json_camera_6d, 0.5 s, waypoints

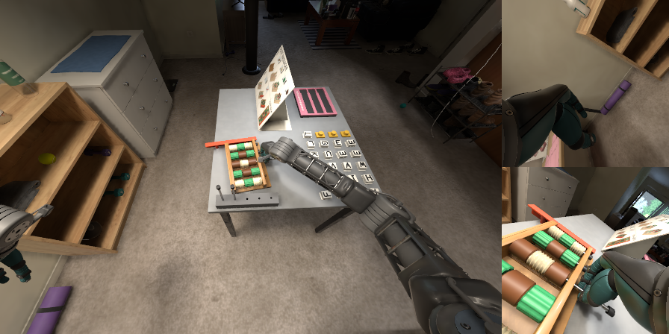R 68 -36 806, -4 54 84, -24 -82 52, 3, tips 16 37 125, 24 56 125, 7 54 125, -11 43 55. L -604 283 425, 2 88 47, 100 -5 5, 21, tips 15 -21 124, 15 -72 125, 7 -44 74, -10 -41 66. Base. Head -20 57. Camera 695, 0 -54 -84
{"right": {"position": [0.068, -0.036, 0.806], "rotation": [-0.970, 0.184, -0.161, -0.242, -0.818, 0.521], "gripper": 0.003, "thumb": [0.016, 0.037, 0.125], "index": [0.024, 0.056, 0.125], "middle": [0.007, 0.054, 0.125], "ring": [-0.011, 0.043, 0.055]}, "left": {"position": [-0.604, 0.283, 0.425], "rotation": [-0.069, -0.463, 0.883, 0.997, -0.047, 0.054], "gripper": 0.021, "thumb": [0.015, -0.021, 0.124], "index": [0.015, -0.072, 0.125], "middle": [0.007, -0.044, 0.074], "ring": [-0.010, -0.041, 0.066]}, "base": [0.000, 0.000, 0.000], "head": [-0.355, 1.001]}

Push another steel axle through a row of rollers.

{"right": {"position": [0.068, -0.037, 0.806], "rotation": [-0.970, 0.184, -0.161, -0.242, -0.818, 0.521], "gripper": 0.015, "thumb": [0.016, 0.029, 0.125], "index": [0.024, 0.063, 0.126], "middle": [0.007, 0.062, 0.125], "ring": [-0.011, 0.042, 0.057]}, "left": {"position": [-0.604, 0.283, 0.425], "rotation": [-0.069, -0.463, 0.883, 0.997, -0.047, 0.054], "gripper": 0.021, "thumb": [0.014, -0.021, 0.124], "index": [0.015, -0.072, 0.125], "middle": [0.007, -0.044, 0.074], "ring": [-0.010, -0.040, 0.066]}, "base": [0.000, 0.000, 0.000], "head": [-0.354, 1.001]}
